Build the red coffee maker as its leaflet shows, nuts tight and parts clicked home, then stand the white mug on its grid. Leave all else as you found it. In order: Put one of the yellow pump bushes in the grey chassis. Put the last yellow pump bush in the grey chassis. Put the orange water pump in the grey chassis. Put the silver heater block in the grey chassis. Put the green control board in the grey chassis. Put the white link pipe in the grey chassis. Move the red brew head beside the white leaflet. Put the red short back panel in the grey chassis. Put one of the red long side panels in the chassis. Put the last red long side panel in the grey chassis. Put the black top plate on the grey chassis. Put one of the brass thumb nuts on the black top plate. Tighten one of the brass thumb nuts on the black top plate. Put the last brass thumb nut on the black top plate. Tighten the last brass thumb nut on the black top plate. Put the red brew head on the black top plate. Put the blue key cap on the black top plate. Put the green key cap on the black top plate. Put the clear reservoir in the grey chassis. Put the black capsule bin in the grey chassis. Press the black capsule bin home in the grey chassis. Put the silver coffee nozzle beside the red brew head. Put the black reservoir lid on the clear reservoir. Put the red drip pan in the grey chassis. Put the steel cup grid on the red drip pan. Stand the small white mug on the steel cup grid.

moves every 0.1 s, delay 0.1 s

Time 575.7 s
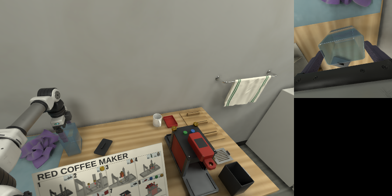C535 R394639367500600500468500595110e412582278

R500503500
hold
hold
R500500500500500500460
R500500500500500500460
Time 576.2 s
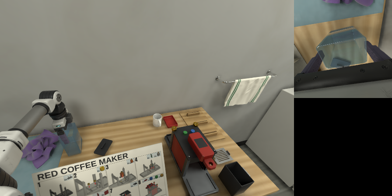C535 R394641366499600500468500595110e412583278

R500499500500500500460
R500499500500500500460
R500498500500500500490
R500492500500500500490
R500484500500500500490
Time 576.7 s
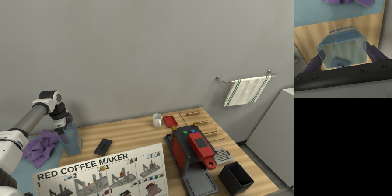C535 R394641366499600500468500595104e412583278

R500477500
R500475500
R500483500
hold
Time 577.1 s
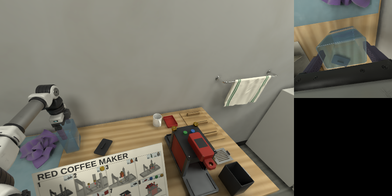C535 R394632366499600500468500595104e412579278

hold
hold
hold
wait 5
R511490500500495500500
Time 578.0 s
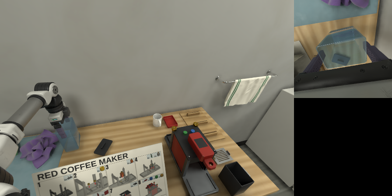C535 R394631366499600500468500595104e412578278

R525481501500490500500
R540482502500485500500
R551489503500481500500
R557495503500480500500e501501503
